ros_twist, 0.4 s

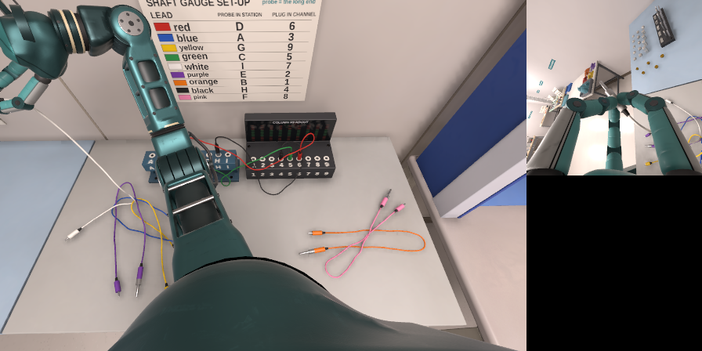R 491 351 1313, -33 86 -40, 25 -33 -91, 3, tips 0 -4 147, 11 7 151, -12 7 150. Base. Camera 100 -14 1556, 55 -11 -83, -20 -98 0

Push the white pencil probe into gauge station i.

twist: {linear: {x: 0.024, y: -0.051, z: 0.180}, angular: {x: 0.16, y: 0.01, z: -0.04}}
gripper: {position: 0.000}
thumb: {thumb_x: 0.000, thumb_y: 0.000, thumb_z: 0.000}
index: {index_x: -0.002, index_y: 0.000, index_z: 0.000}
middle: {middle_x: 0.002, middle_y: 0.000, middle_z: 0.002}
cmd_vel: {linear: {x: 0.000, y: 0.000}, angular: {z: 0.000}}
